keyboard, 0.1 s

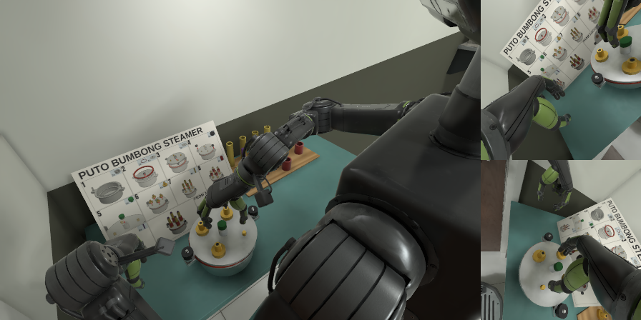R -65 489 378, -1 100 0, -100 -1 -2, 68, tips 15 6 124, 24 88 125, 6 88 125, -10 40 66, -21 39 60. L -246 498 260, 0 100 0, 35 0 -94, 41, tips 15 -19 124, 23 -75 125, 6 -75 125, -10 -40 66, -22 -39 60. Base. Camera 1470, -4 62 78, 100 6 0

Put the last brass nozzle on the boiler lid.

R> r1 w1 z2
